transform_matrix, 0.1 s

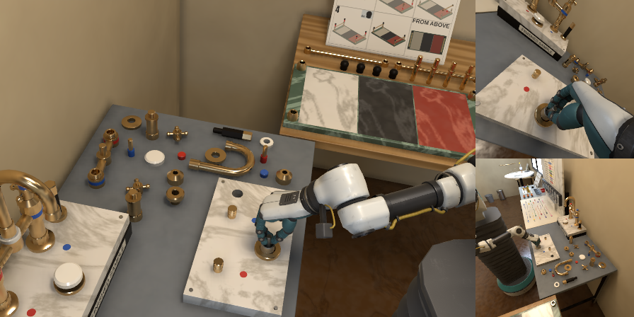R 302 -359 75, 4 -2 -100, 94 -34 4, 0, tips 15 41 124, 24 59 126, 6 51 125, -10 43 56, -22 42 50. Base. Camera 504 299 938, -12 -72 -69, -99 9 8
matrix: 0.342 0.939 0.041 0.302 0.940 -0.342 -0.015 -0.359 0.000 0.044 -0.999 0.075; gripper: 0.000; thumb: 0.015 0.041 0.124; index: 0.024 0.059 0.126; middle: 0.006 0.051 0.125; ring: -0.010 0.043 0.056; little: -0.022 0.042 0.050
base: 0.000 0.000 0.000

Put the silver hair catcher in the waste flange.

matrix: 0.343 0.938 0.041 0.301 0.939 -0.342 -0.015 -0.359 0.000 0.044 -0.999 0.069; thumb: 0.017 0.050 0.120; index: 0.022 0.047 0.121; middle: 0.006 0.053 0.126; ring: -0.011 0.043 0.055; little: -0.021 0.041 0.051
